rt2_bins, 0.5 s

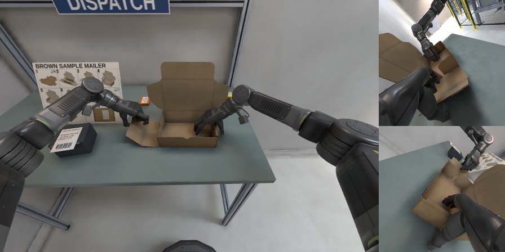R 554 -100 15, 5 2 -100, 3 100 2, 96, tips 15 -12 123, 21 105 124, 4 107 125, -13 106 121, -28 104 102. L 565 215 49, 0 -19 -98, 3 98 -19, 30, tips 16 -16 107, 16 -78 108, 6 -44 74, -10 -40 66, -22 -39 60. Base. Head -1 42. Camera 93 -1 508, 72 -1 -70, -1 -100 0

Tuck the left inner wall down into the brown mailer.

0 128 128 128 128 128 128 0 128 128 128 128 128 128 129 128 129 128 128 128 128 128 128 127 79 184 82 129 128 144 127 135 137 127 123 135 128 128 128 128 128 128 128 128 128 128 128 128 128 128
